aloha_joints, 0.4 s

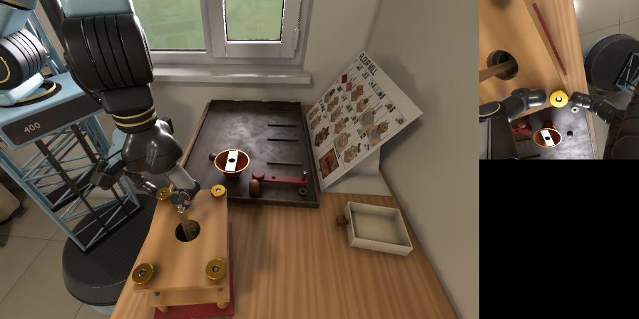R joints -43 35 -52 121 40 44 134, 602 7 1001, 0 -1 -100, -98 -20 1, 38, tips 0 -32 158, 30 125 157, 0 29 160, -30 123 159. Torso joints 554. Camera 912 -141 1364, -46 60 -66, 81 59 -3
[-0.752, 0.609, -0.911, 2.109, 0.694, 0.760, 2.335, 0.25, 0.000, -0.032, 0.158, 0.030, 0.125, 0.157, 0.000, 0.029, 0.160, -0.030, 0.123, 0.159, 0.554]

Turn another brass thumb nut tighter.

[-0.724, 0.566, -0.867, 2.108, 0.625, 0.745, 2.147, 0.25, 0.000, -0.032, 0.157, 0.030, 0.125, 0.157, 0.000, 0.029, 0.159, -0.030, 0.125, 0.156, 0.554]
